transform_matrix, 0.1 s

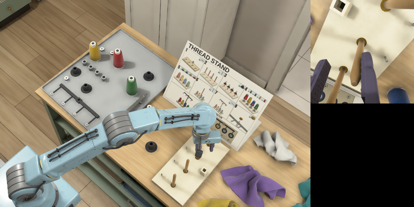R 607 -359 103, -17 -16 -97, -70 71 0, 46. Base. Camera -21 -639 1464, 42 34 -84, 66 -75 2
matrix: -0.692 -0.702 -0.169 0.607 -0.684 0.712 -0.161 -0.359 0.234 0.004 -0.972 0.103; gripper: 0.046
base: 0.000 0.000 0.000

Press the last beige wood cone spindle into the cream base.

matrix: -0.692 -0.702 -0.168 0.605 -0.683 0.712 -0.163 -0.358 0.234 0.002 -0.972 0.120
